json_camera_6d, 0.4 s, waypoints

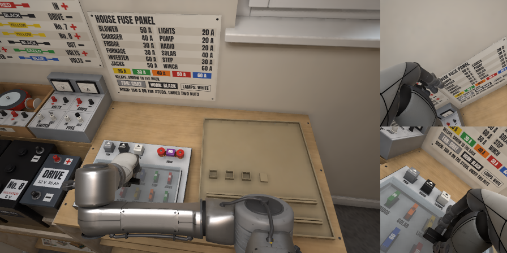R -187 162 695, 5 63 77, 14 -77 62, 9, tips 16 37 134, 26 63 135, 7 63 135, -11 46 60. L -245 -268 359, 3 65 76, -2 76 -65, 104, tips 9 10 133, 25 -112 135, 7 -113 135, -11 -113 131. Base. Camera 711, -3 -65 -76
{"right": {"position": [-0.187, 0.162, 0.695], "rotation": [-0.989, -0.077, 0.122, 0.137, -0.771, 0.622], "gripper": 0.009, "thumb": [0.016, 0.037, 0.134], "index": [0.026, 0.063, 0.135], "middle": [0.007, 0.063, 0.135], "ring": [-0.011, 0.046, 0.060]}, "left": {"position": [-0.245, -0.268, 0.359], "rotation": [0.999, -0.001, -0.037, -0.023, 0.760, -0.650], "gripper": 0.104, "thumb": [0.009, 0.010, 0.133], "index": [0.025, -0.112, 0.135], "middle": [0.007, -0.113, 0.135], "ring": [-0.011, -0.113, 0.131]}, "base": [0.000, 0.000, 0.000]}

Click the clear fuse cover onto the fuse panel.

{"right": {"position": [-0.186, 0.164, 0.697], "rotation": [-0.989, -0.078, 0.122, 0.138, -0.771, 0.622], "gripper": 0.000, "thumb": [0.013, 0.053, 0.128], "index": [0.024, 0.054, 0.132], "middle": [0.007, 0.057, 0.132], "ring": [-0.011, 0.045, 0.061]}, "left": {"position": [-0.245, -0.268, 0.359], "rotation": [0.999, -0.001, -0.037, -0.023, 0.760, -0.650], "gripper": 0.104, "thumb": [0.009, 0.010, 0.133], "index": [0.025, -0.112, 0.135], "middle": [0.007, -0.113, 0.135], "ring": [-0.011, -0.113, 0.131]}, "base": [0.000, 0.000, 0.000]}
